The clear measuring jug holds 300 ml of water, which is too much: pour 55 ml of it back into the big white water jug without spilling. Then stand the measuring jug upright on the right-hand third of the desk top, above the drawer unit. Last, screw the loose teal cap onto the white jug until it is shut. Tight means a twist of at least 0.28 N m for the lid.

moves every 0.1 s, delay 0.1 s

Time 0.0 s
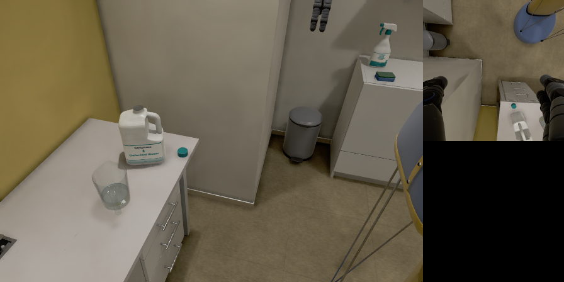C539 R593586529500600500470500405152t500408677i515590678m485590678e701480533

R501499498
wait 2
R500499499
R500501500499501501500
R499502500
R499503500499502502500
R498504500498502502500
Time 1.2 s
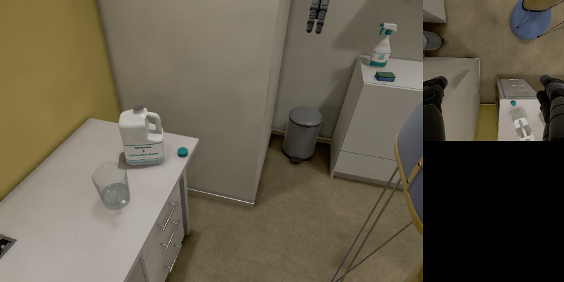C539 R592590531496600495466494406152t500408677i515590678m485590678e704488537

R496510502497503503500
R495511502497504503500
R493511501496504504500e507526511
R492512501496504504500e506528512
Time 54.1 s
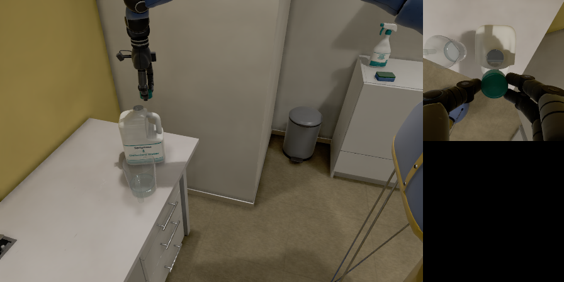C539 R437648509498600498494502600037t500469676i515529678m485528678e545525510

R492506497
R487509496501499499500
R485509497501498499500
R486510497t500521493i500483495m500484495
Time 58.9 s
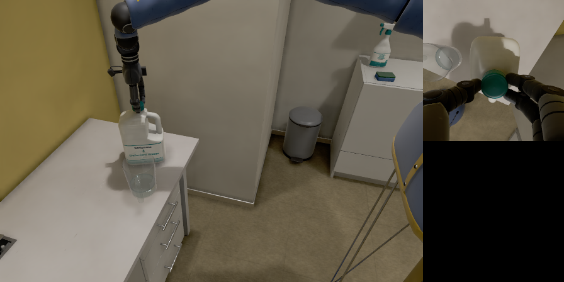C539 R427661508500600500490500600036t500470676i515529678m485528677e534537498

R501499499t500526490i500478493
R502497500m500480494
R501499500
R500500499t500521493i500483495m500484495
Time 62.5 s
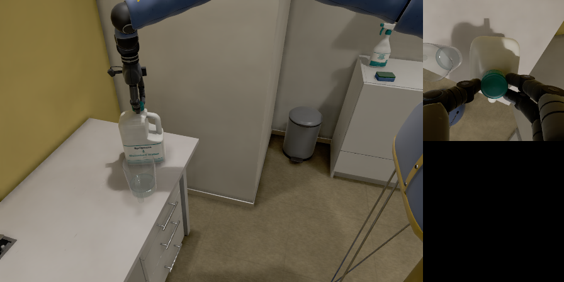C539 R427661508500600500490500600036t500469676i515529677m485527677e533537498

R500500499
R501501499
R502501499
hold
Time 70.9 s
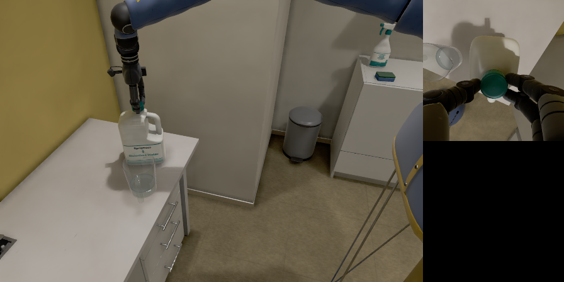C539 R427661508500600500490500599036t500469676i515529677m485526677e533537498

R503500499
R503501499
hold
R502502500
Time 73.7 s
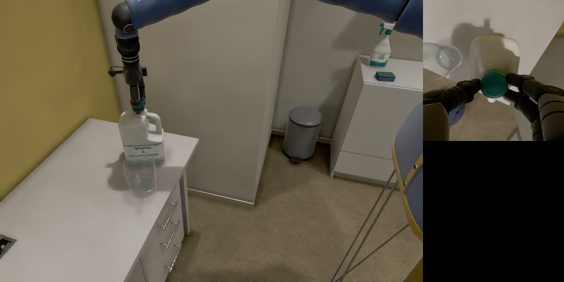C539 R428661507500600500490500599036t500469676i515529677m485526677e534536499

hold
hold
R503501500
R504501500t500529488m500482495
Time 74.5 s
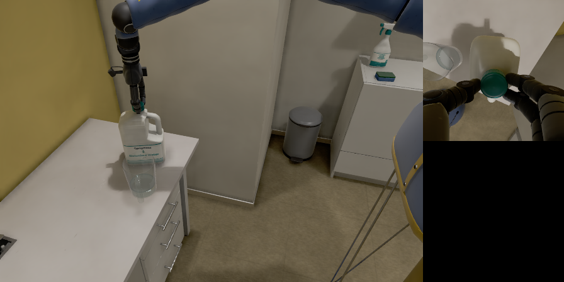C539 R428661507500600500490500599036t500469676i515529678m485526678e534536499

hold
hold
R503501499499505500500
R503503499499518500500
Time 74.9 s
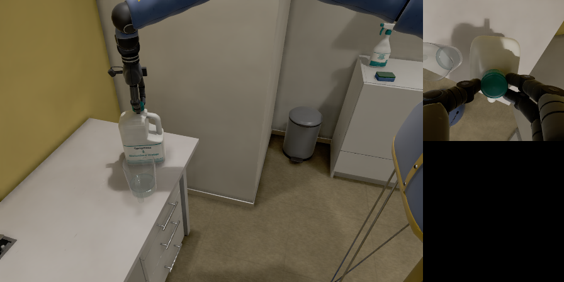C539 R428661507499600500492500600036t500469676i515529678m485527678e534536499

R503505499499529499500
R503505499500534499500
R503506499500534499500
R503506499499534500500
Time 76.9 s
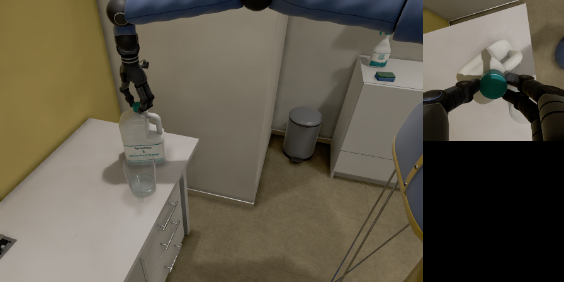C539 R427662507499600500574500432036t500468676i515528677m485525677e535557504

R505506500500534499500
R505506499500534500500
R505506499500534500500
R505505499500534499500
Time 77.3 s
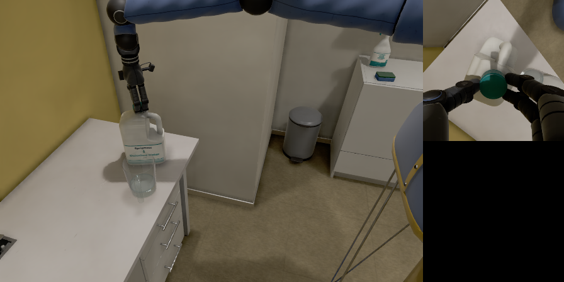C539 R427662507499600500533500406036t500468676i515528677m485525677e535560504

R504506499500534499500
R504506498500534500500
R505506498500534500500
R505506498500533499500
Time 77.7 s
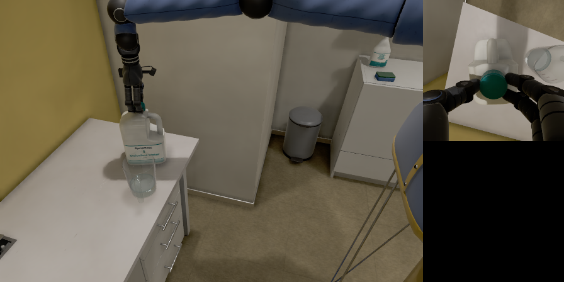C539 R427662508499600500485500401036t500469676i515528677m485526677e536563505

R504506498500534499500
R504506497500534499500
R504506497500534500500
R503505497500533500500
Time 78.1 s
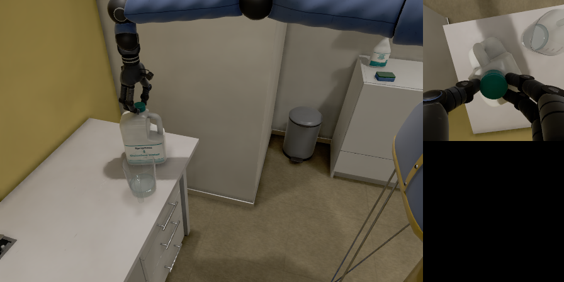C539 R427662508499600500440499420036t500469676i515528677m485526677e536564505

R503506497500531499500
R503506496500528499500
R502506496500524500500
R502505496500521500500
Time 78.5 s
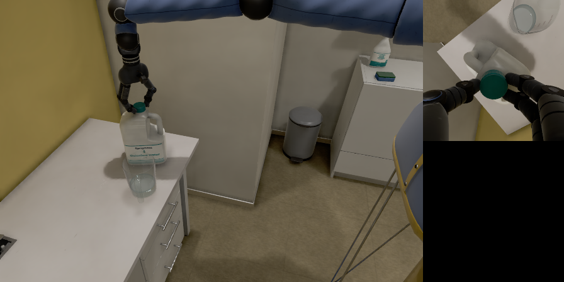C539 R427662508499600500413499450036t500469676i515528677m485526677e536564505

R502506496500519499500
R502506496500517499500
R502505496500515500500
R502506496500514500500
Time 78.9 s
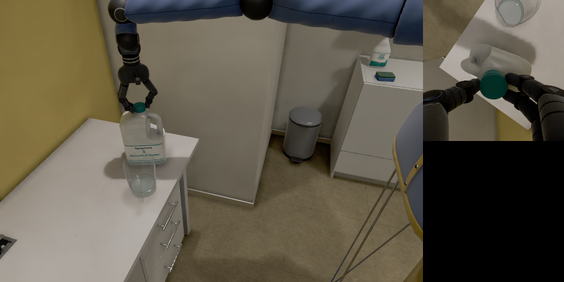C539 R428662508499600500404499473036t500469676i515528677m485526677e536564505

R502506497500513499500
R501505497500512499500
R501506497500509500500
R502506497500507500500
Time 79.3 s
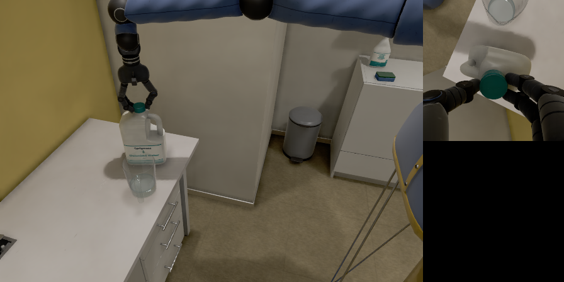C539 R428662508500600500401499487036t500469676i515528677m485526676e536564505

R502505497500506500500
R501506497500506499500
R501499499500499500500
hold
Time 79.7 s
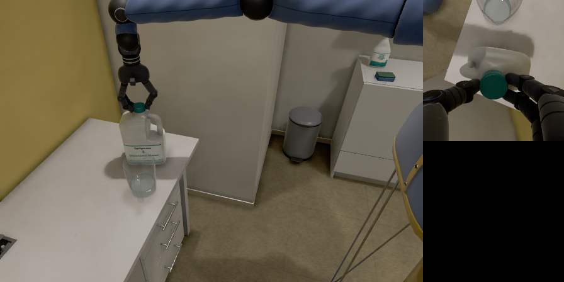C539 R428662508500600500400499490036t500469676i515528678m485526677e536563505

R501499499
R501499498
hold
R502498498500500500500
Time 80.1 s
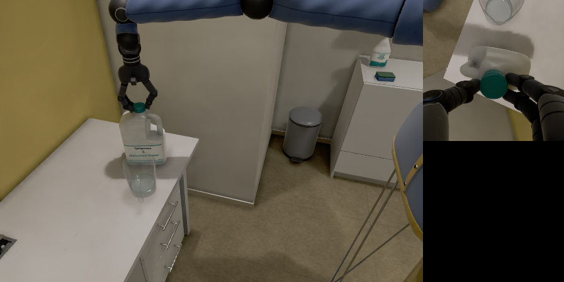C539 R428662508499600500401499489036t500469676i515528678m485526677e536563506

hold
hold
hold
Rt500520493i500484495m500486496
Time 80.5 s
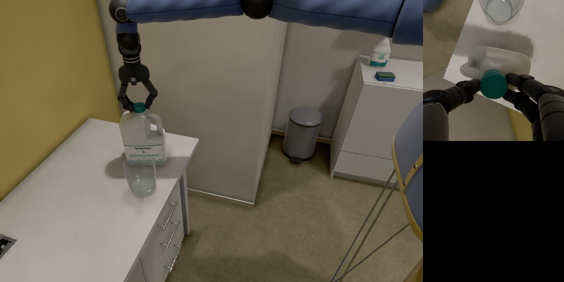C539 R428662508499600499401499489036t500469676i515529678m485526677e537563506

R501498499t500506499i500495499m500496499
Rt500499500i500501500m500501500e493498490
Rt500498500i500502500m500502500
R501499499t500497500i500503500m500503500
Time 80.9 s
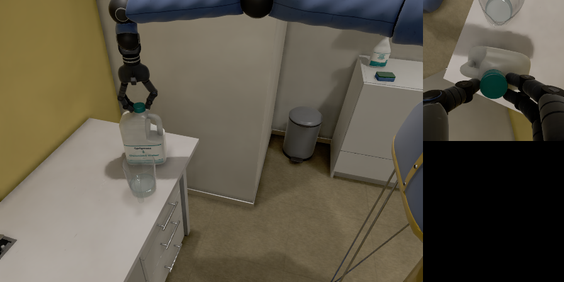C539 R428662508499600499401499489040t500466676i515530678m485528677e536562506

Rt500496500i500505500m500505500
Rt500486500i500515500m500516501
Rt500479500i500522500m500523501
Rt500484500i500518500
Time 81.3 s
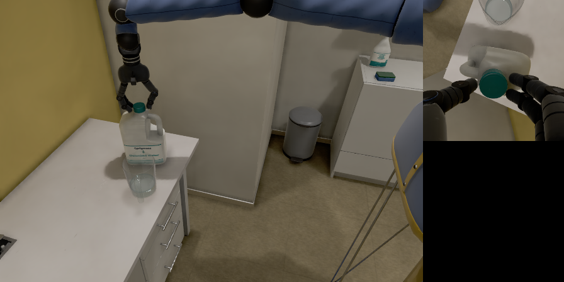C539 R428662508499600499401499489066t500454676i515543678m485541678e536562506

Ri500510500
hold
Rm500502500
hold
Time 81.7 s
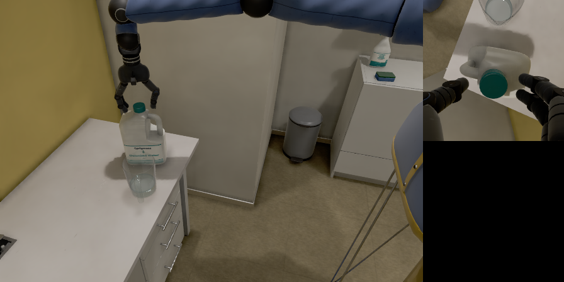C539 R428662508499600499401499489084t500446676i515553678m485552678e536562506

hold
R501496497e495496491
R501491497e494491492
R501484497e495488492
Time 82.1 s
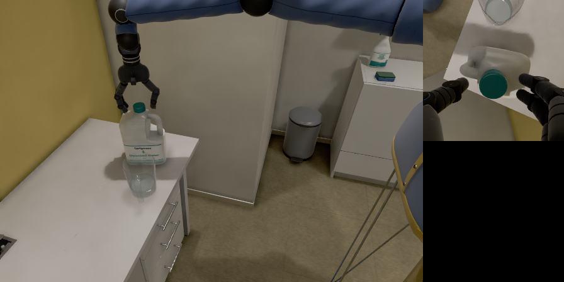C539 R427661508499600499401499489084t500446676i515553678m485553678e536559506

R501477496e495482492
R500469494e495472490
R499466489e493470486
R498466485e492471483
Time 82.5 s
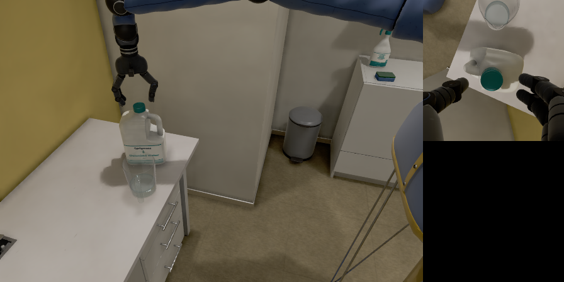C539 R427650505499600499401499489084t500446676i515553678m485553678e536548505

R497470485e492474482
R498477486e492482482
R499482489e493488485
R499486492e493492487
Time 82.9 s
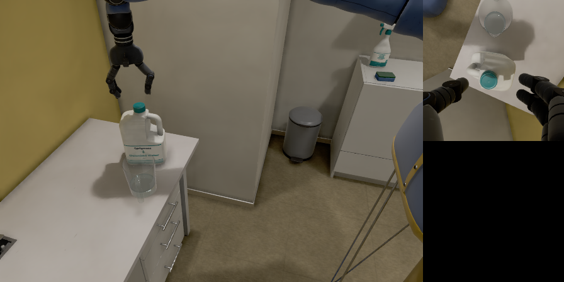C539 R425640500499600500401499489084t500446676i515553678m485553678e535537501

hold
hold
hold
hold
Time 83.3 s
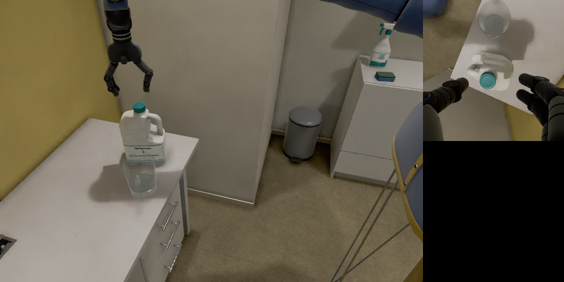C539 R425639500499600499401499489084t500446676i515553678m485553678e535535500

hold
hold
R502497497
hold
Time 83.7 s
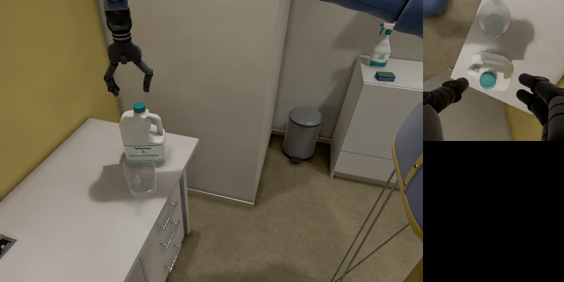C539 R425639499499600499401499489084t500446676i515553678m485553678e535535500

hold
hold
hold
hold
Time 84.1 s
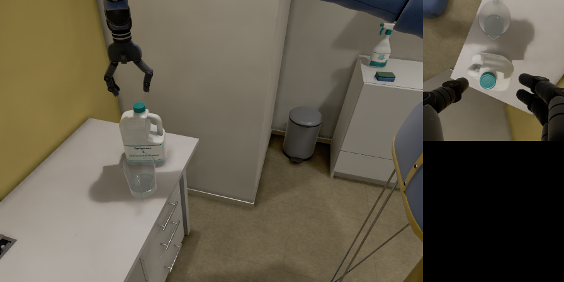C539 R425638499499600499401499489084t500446676i515553678m485553678e535535500

hold
hold
hold
hold
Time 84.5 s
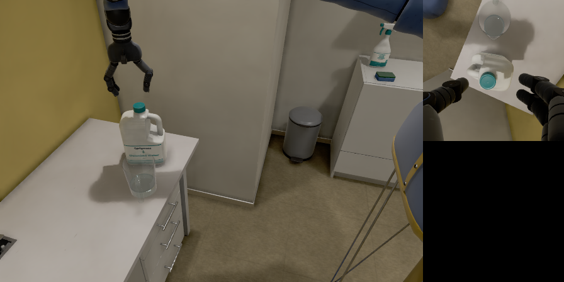C539 R425638499499600499401499489084t500446676i515553678m485553678e535535500

hold
hold
hold
hold
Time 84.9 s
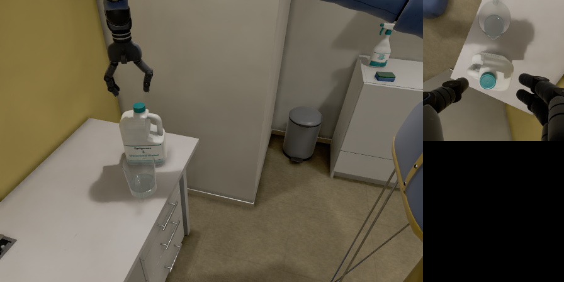C539 R425638499499600499401499489084t500446676i515553678m485553678e535535500

hold
hold
hold
hold
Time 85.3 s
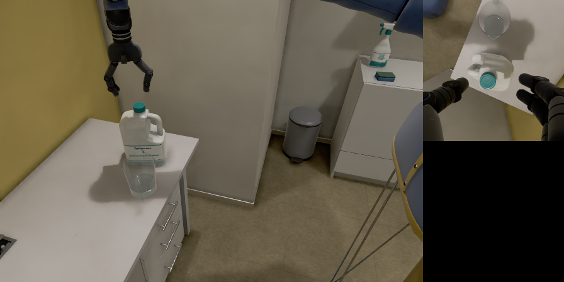C539 R425638499499600499401499489084t500446676i515553678m485553678e535535500

done
